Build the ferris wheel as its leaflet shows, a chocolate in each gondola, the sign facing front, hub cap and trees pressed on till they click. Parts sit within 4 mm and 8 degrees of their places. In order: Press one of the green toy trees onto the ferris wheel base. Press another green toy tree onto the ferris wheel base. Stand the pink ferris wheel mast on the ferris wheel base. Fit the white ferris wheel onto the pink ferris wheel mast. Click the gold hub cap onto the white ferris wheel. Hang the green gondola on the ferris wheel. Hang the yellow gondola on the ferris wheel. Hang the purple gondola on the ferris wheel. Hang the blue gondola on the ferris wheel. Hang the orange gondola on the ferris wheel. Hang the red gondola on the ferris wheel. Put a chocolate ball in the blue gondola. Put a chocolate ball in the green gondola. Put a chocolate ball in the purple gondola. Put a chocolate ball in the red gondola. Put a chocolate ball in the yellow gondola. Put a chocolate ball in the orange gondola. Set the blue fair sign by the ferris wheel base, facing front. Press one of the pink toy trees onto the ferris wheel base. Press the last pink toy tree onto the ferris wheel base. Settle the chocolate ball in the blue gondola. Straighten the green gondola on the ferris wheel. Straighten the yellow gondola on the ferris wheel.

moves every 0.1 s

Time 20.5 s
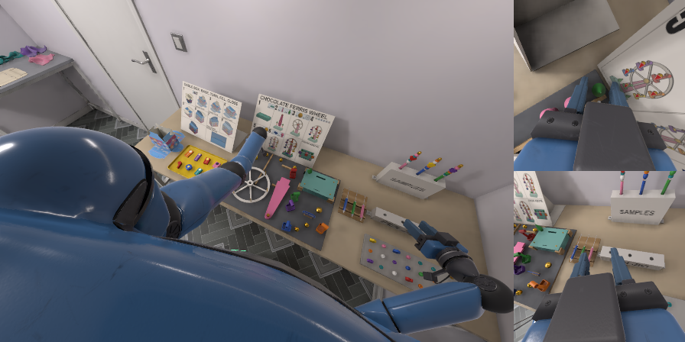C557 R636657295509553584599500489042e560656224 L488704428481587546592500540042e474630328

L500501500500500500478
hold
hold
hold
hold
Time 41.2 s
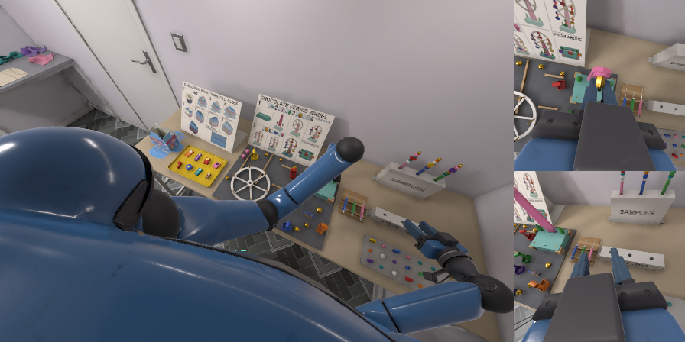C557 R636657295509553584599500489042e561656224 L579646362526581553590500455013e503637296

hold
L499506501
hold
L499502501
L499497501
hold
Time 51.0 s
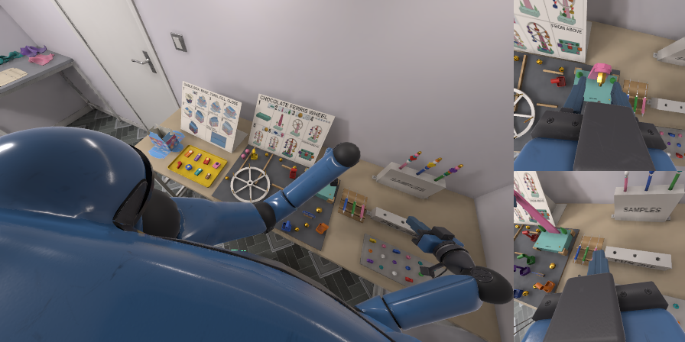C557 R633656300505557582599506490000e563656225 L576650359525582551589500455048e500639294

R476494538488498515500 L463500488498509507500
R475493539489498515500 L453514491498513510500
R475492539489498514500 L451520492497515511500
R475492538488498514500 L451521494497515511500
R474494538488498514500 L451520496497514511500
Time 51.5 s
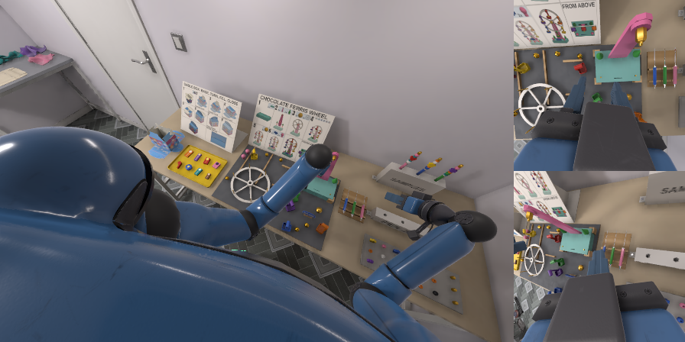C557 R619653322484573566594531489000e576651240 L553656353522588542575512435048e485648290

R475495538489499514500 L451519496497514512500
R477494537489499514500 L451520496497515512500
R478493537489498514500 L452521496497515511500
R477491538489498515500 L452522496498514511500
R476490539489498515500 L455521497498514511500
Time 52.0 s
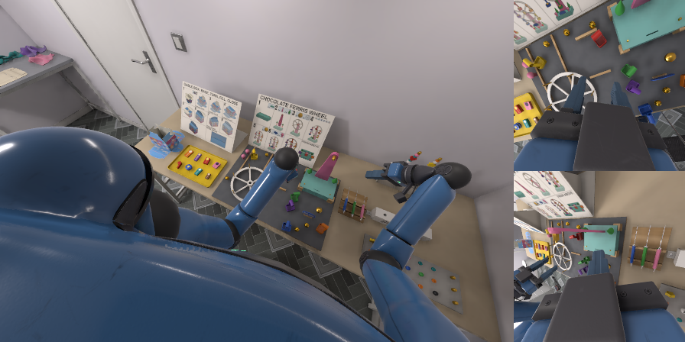C557 R606649343461578548583553482000e584641261 L526667351513594532550522416048e470654283

R476490539489498514500 L459518498497514511500
R477490538489499514500 L464515499497514512500
R480490537489499514500 L471513501497514512500
R479493534491499513500 L475512503497514511500
R476499531493499510500 L477511506498514511500
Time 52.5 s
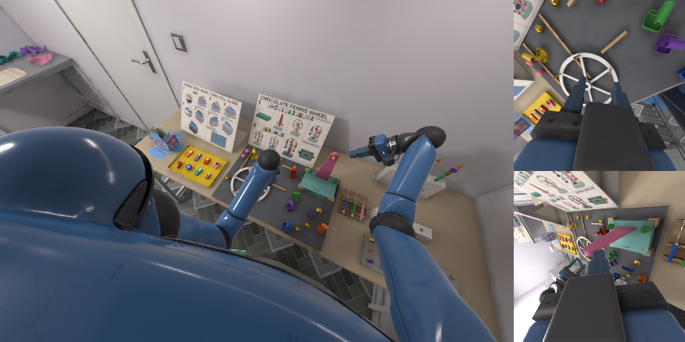C557 R593644364439573530567568471000e588622281 L507676351501597525520524405048e463656280

R477507524495499507500 L478511506498514511500
R481514515 L479509507497514511500
R488514507 L481508507497515511500
R495507501 L484508508498515511500
L486508508498514511500
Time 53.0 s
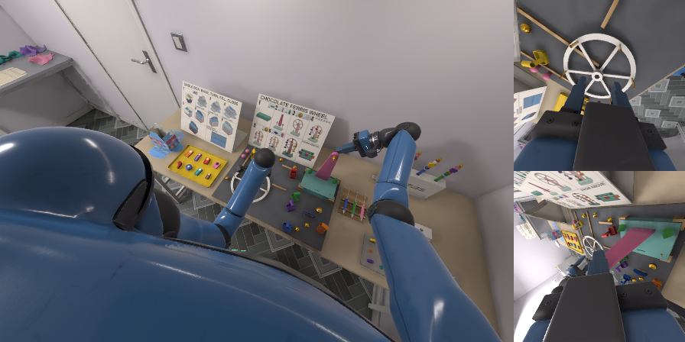C557 R584649372434570526563571468000e586618287 L496682355487597522487520403048e463655281

L485507509498514511500
L483508510498514511500
L483510510498514511500
L486514509498512509500
R500500500 L491520507498508506500
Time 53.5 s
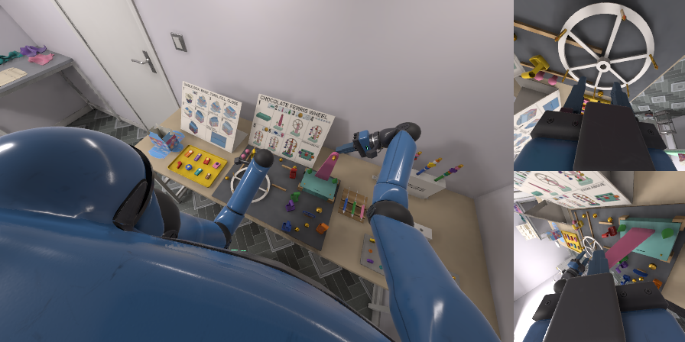C557 R584649372434570526563571469000e586618286 L487688360474594522459510409048e463655282

L495519504499505503500
hold
L500501500
hold
hold
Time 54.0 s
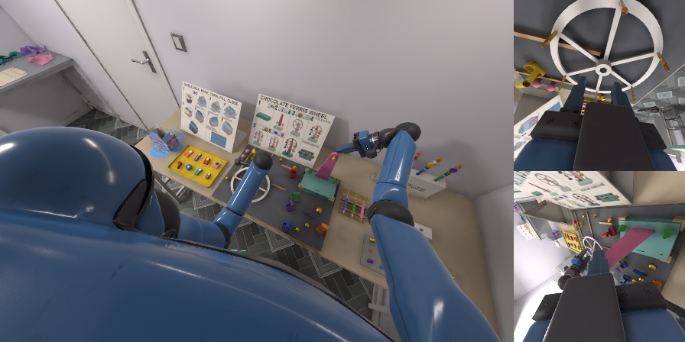C557 R584649372434570526563571469000e586618287 L486693362472593523455508411048e462655281

R499500498 L500508499
R499500497 L501516499
R498500496 L501516499
R498500496 L500513499
L500512499
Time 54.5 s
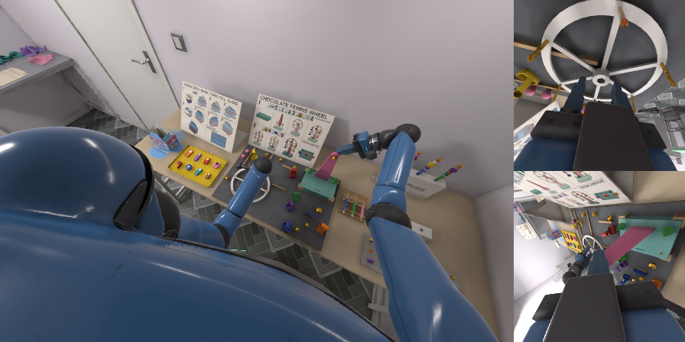C557 R583650370434570526563571469000e585620285 L486700361472593523455508411048e462656280

L500510500
L500506500
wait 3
L500499500500500500475
hold
hold
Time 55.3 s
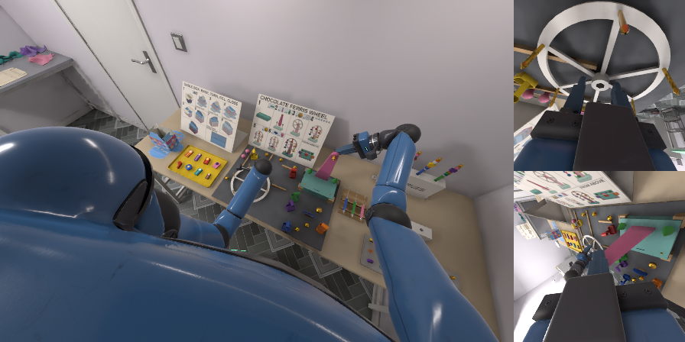C557 R583650370434570526563571469000e585620285 L486702361472593523455508411048e461656280

hold
hold
hold
hold
hold
L500497499500500500492
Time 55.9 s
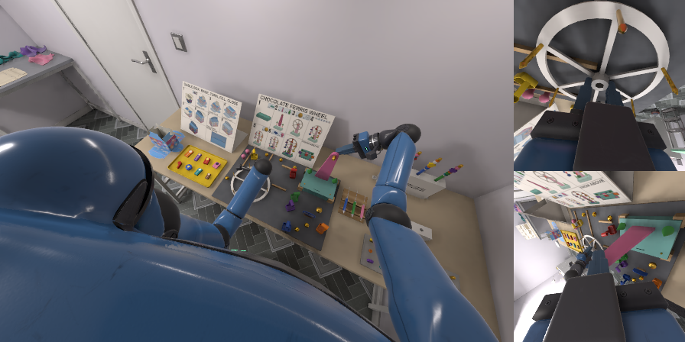C557 R583650370434570526563571469000e585620285 L486702361472593523455508411029e461656280

L500491499
L500483500
L500475501
L500477501
L500489500
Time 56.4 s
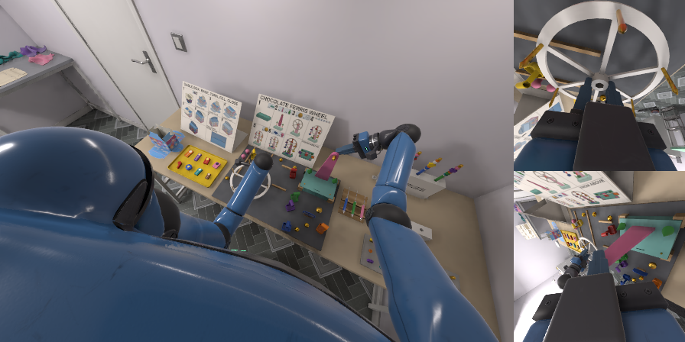C557 R583650370434570526563571469000e585620285 L486692361472593523455508411029e462655281

hold
hold
L515492497506498494500
L530484495512496489500
L536480494513495488500
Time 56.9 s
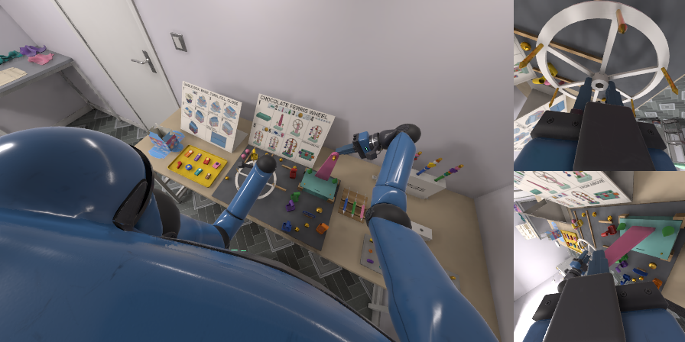C558 R583650370434570526563571469000e585620285 L495688360481593533460523411029e462656279

L537479494512495488500
L535479494512496488500
L533479494513496488500
L533479494513496488500
L534479494513496488500
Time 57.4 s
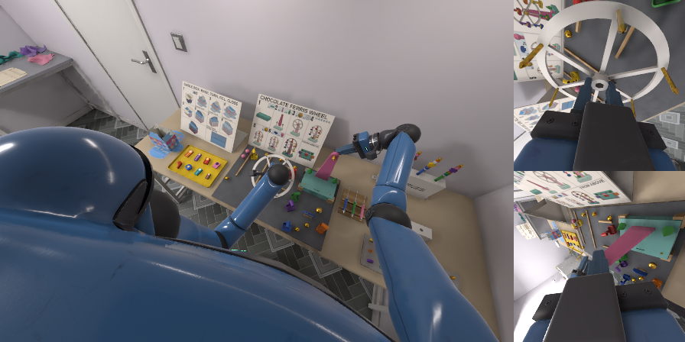C557 R583650370434570526563571469000e585620285 L515676357497584554477552418029e462656275

L535479495513496487500
L535480496513496487500
L535482496512496488500
L535483496512496488500
L534485495513496488500
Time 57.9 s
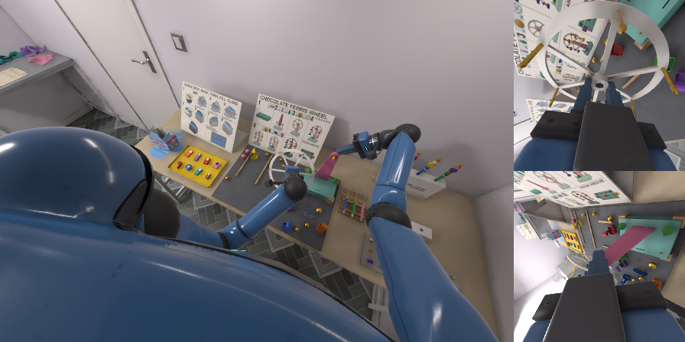C557 R583650370434570526563571469000e585620285 L534666355510568573498574432029e464656274

L533486495513496488500
L533486496513496488500
L533485496513496488500
L532486495513496488500
L532486495513496488500
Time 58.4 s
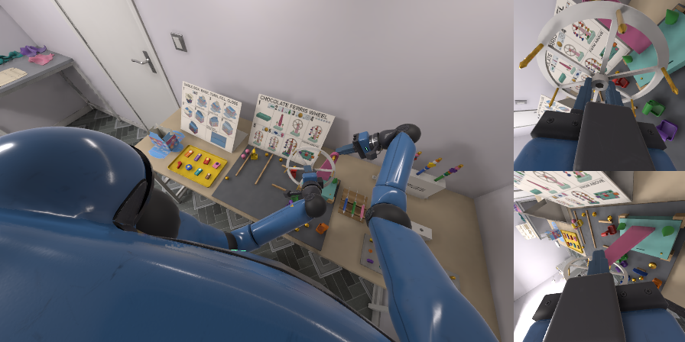C557 R583650370434570526563571469000e585620285 L553658352516544589522586454029e470655274

L533487493512496488500
L533486492512496488500
L533486495513496488500
L532487500512496489500
L525492510507497493500
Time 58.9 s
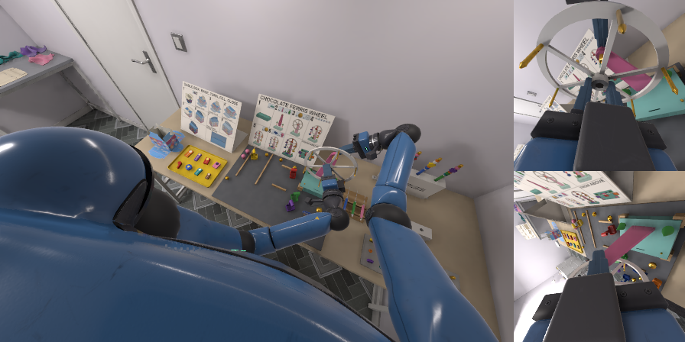C557 R583650370434570526563571469000e585620285 L571651351515519597543587477029e484652274

L517497517503499497500
L508500512
L502500504
R499499499
L499499499
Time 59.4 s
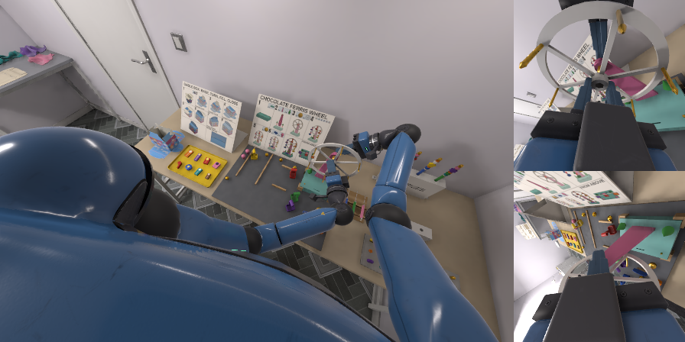C557 R583650370434570526563571469000e585620285 L574650355515517597545587478029e489649277

hold
hold
L502500505
L503500509500501499500
L503499507
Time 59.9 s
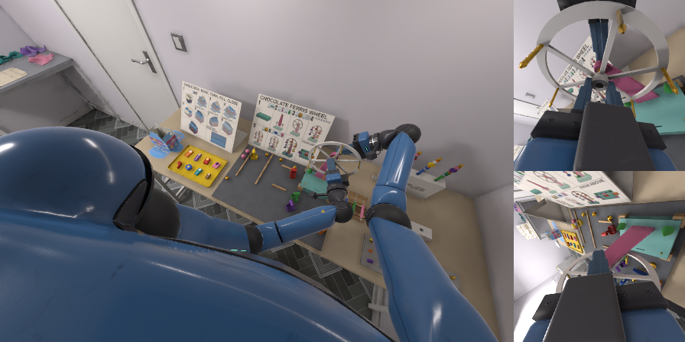C557 R583650370434570526563571469000e585620285 L575651358516517597545586478029e489649277

L502499504
L502499503
L502499502
L501499501
hold
hold
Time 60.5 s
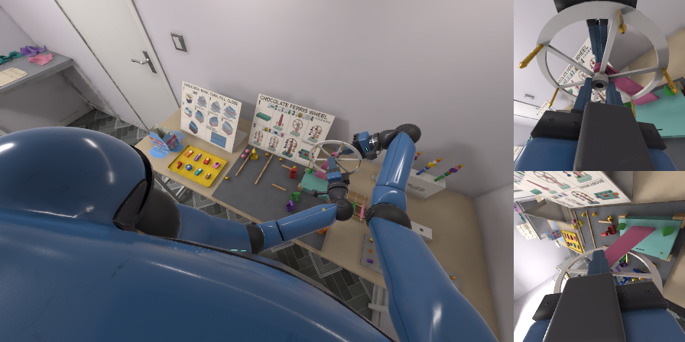C557 R583650370434570526563571469000e585620285 L576650359516517597545586477029e490648278

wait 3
L500498500
hold
L500499500
hold
hold
L502500504
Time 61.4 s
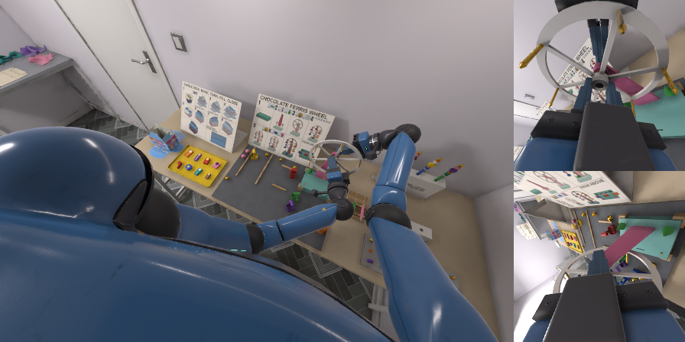C557 R583650370434570526563571469000e585620285 L576650359516517597545586477029e490648278

L503500508
L503499508
L502500505
L501499502
hold
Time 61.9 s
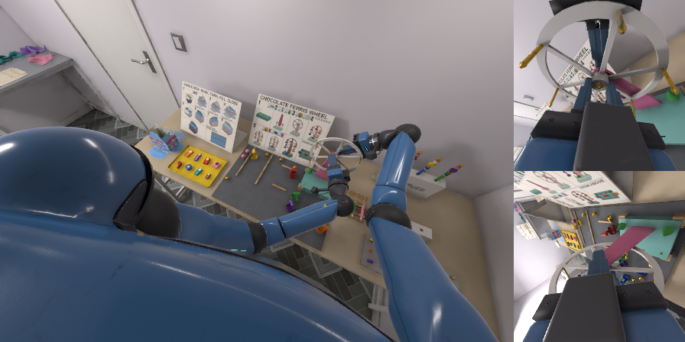C558 R583650370434570526563571469000e585620285 L577650362516517597545586477029e492647280

L500499500
hold
L500499500500499500514
hold
hold
hold
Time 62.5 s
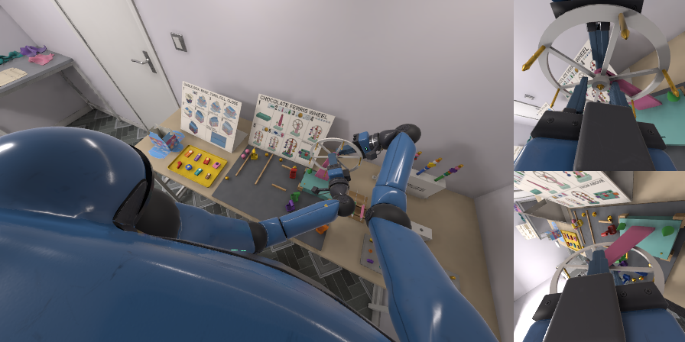C557 R583650370434570526563571469000e585620285 L577650362515517597545586478043e493647280

L499500498
L497498487499500500500
L493495476497499499500
L488493479492497497500
L484493488487495496500
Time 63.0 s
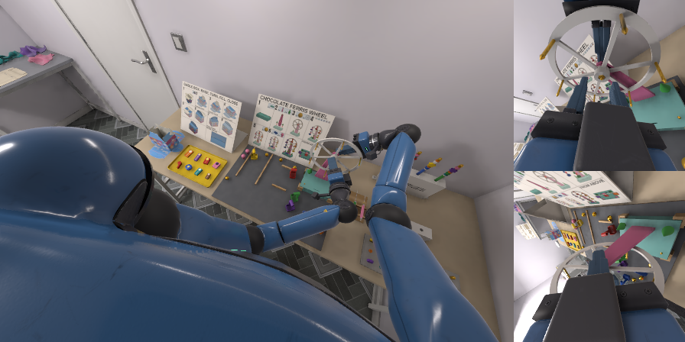C557 R583650370434570526563571469000e585620285 L574648355514523596548584473043e490649277

L483495495484493496500
L484499498484493496500
L488506497484493495500
L491513495484493495500
L495517494484493496500
